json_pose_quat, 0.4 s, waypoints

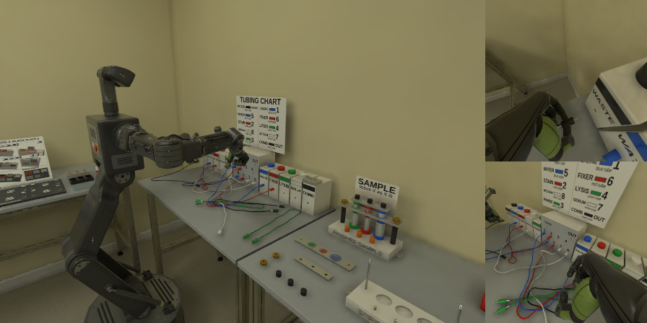R 424 -376 1068, -11 43 -90, 97 26 0, 17, tips 17 24 106, 17 69 108, 6 43 74, -10 40 66, -21 39 60. L 595 280 901, 44 -30 -85, 0 -94 34, 2, tips 18 -34 106, 18 -56 109, 6 -45 63, -10 -43 56, -22 -42 51. Base. Camera -274 -1339 1445, 60 75 -28, 78 -62 -1
{"right": {"position": [0.424, -0.376, 1.068], "rotation": [0.179, -0.592, -0.773, -0.140], "gripper": 0.017, "thumb": [0.017, 0.024, 0.106], "index": [0.017, 0.069, 0.108], "middle": [0.006, 0.043, 0.074], "ring": [-0.010, 0.040, 0.066], "little": [-0.021, 0.039, 0.060]}, "left": {"position": [0.595, 0.280, 0.901], "rotation": [0.168, 0.960, 0.041, 0.220], "gripper": 0.002, "thumb": [0.018, -0.034, 0.106], "index": [0.018, -0.056, 0.109], "middle": [0.006, -0.045, 0.063], "ring": [-0.010, -0.043, 0.056], "little": [-0.022, -0.042, 0.051]}, "base": [0.000, 0.000, 0.000]}

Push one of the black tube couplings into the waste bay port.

{"right": {"thumb": [0.017, 0.024, 0.107], "little": [-0.022, 0.039, 0.060]}, "left": {"position": [0.595, 0.278, 0.901], "gripper": 0.000, "thumb": [0.020, -0.051, 0.097], "index": [0.022, -0.040, 0.098], "little": [-0.021, -0.041, 0.051]}}
